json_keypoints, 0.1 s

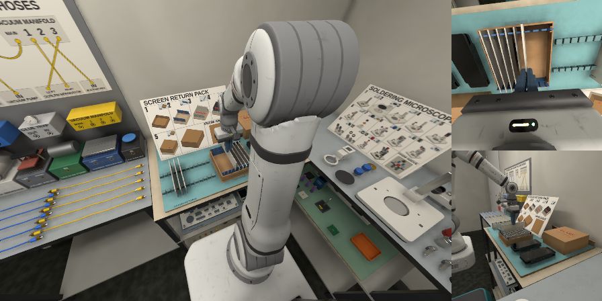R 436 -79 118, 0 0 -100, 0 100 0, 2. Base. Head -23 46. Camera -3 119 612, 64 -27 -72, -39 -92 0
{"arm": {"points": [436.4, -79.3, 237.5, 436.2, -90.1, 117.5, 436.2, -68.2, 117.5]}, "base": [0.0, 0.0, 0.000], "head": [-0.399, 0.809]}

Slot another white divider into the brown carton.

{"arm": {"points": [436.6, -79.3, 229.9, 436.5, -89.1, 109.9, 436.5, -69.1, 110.0]}}
